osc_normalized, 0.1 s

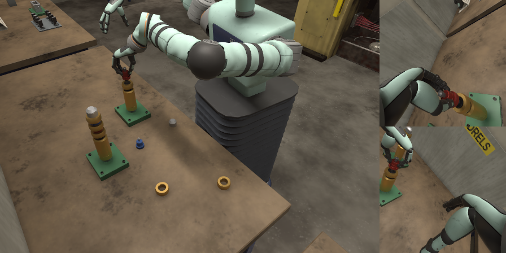R 424 -320 268, -1 0 -100, 98 20 0, 81, tips 13 -10 103, 18 89 104, 3 89 105. L 476 -101 198, 5 -3 -100, -84 54 -5, 13, tips 13 -25 104, 20 -51 105, 6 -52 105. Base. Camera 692 733 705, -37 -63 -68, -87 50 0

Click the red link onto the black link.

[0.000, 0.000, 0.000, 0.000, 0.000, 0.000, -1.00, 0.000, 0.000, 0.000, 0.000, 0.000, 0.000, 0.000, 0.000, 0.000, 0.001, -0.002, -0.013, 0.000, 0.000, 0.000, 1.00, 0.000, 0.000, 0.000, 0.000, 0.000, 0.000, 0.000, 0.000, 0.000, 0.000, 0.000, 0.000]
